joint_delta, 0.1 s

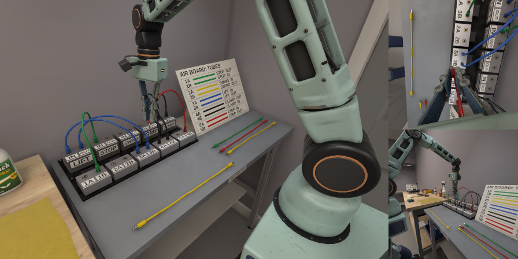R joints -13 27 -20 91 15 66 64, 538 9 194, -3 9 -100, 97 25 -1, 11. Torso joints 368. Base. Camera 42 395 518, 53 -67 -52, -77 -64 4

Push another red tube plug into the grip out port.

R460571462388442516616489 B500500500
